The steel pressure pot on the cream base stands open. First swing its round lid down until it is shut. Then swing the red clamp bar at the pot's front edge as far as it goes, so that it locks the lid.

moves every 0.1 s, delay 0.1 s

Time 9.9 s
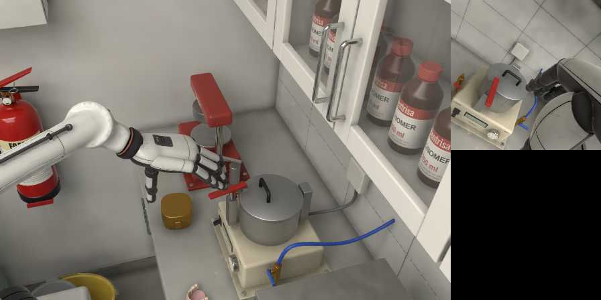C539 R477684445517598505594483528136t521484675i530647677m506649678r482650673l461643648e371634348

hold
hold
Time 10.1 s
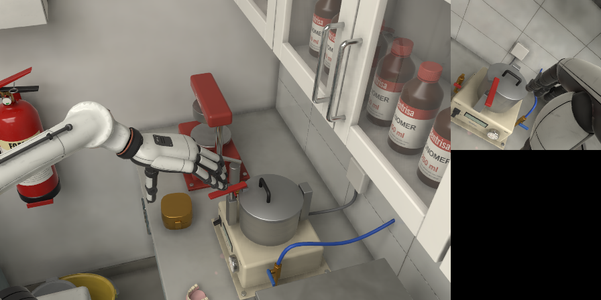C539 R477684445517598505594483528136t521484675i530647677m506649678r482650673l461643648e371634348

hold
hold
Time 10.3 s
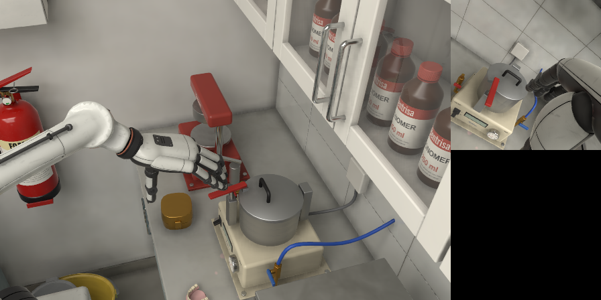C539 R477684445517598505594483528136t521484675i530647677m506649678r482650673l461643648e371634348

hold
hold
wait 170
done
